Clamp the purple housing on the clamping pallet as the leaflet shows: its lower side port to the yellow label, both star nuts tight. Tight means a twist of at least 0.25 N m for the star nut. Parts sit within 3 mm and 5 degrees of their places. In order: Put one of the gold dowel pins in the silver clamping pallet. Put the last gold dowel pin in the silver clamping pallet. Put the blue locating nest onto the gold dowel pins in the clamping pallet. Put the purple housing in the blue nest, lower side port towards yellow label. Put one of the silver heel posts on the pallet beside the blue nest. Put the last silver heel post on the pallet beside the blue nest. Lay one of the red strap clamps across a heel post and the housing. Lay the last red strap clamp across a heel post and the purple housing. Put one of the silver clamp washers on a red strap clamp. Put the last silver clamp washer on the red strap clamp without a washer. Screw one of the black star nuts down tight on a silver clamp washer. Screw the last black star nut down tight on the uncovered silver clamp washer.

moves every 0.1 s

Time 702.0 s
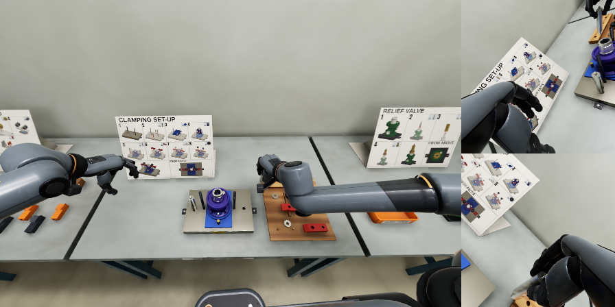C547 R526630346498598521479479595013t517531623i525560625m506561624r486542557e611558282 L410616328503600501453502412057t517490624i527416625m506416625r487460567e367548226 E496547

R470505459502505500500
R471507464502504500500e482529515
R473510470502503500500e479528515
R480513480
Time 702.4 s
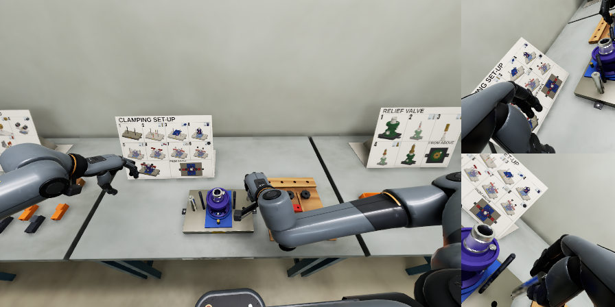C547 R513633330499597525485475596013t517531623i525560625m506561624r486542557e604571288 L410616328503600501453502412057t517490624i527416625m506416625r487460567e367548226 E496547

R488514490500501499500
R495509496
hold
hold
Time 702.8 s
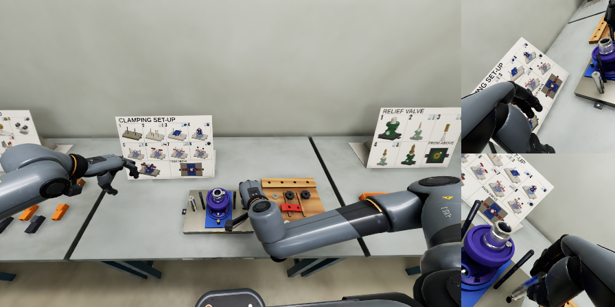C547 R510638327500597525486475596013t517531623i525560625m506561624r486542557e600576289 L410616328503600501453502412057t517490624i527416625m506416625r487460567e367548226 E496547

hold
R500503500501500501500
R500507500
R500507499
